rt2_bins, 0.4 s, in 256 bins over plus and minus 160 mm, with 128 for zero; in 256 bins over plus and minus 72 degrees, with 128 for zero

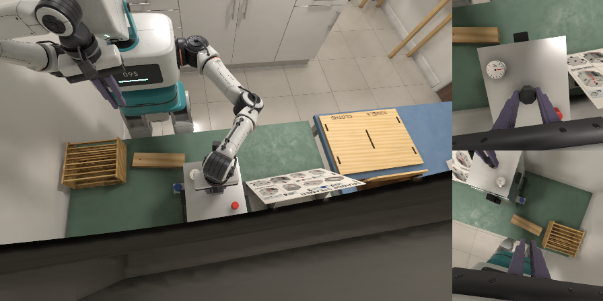R 302 -19 501, 8 4 -100, 15 -99 -3, 12. L 559 234 291, 0 0 -100, 2 100 0, 39. Base. Camera 723 187 1056, -37 14 -92, 18 98 8

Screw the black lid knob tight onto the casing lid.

0 128 128 128 128 128 128 231 128 128 128 128 128 128 138 128 128 128
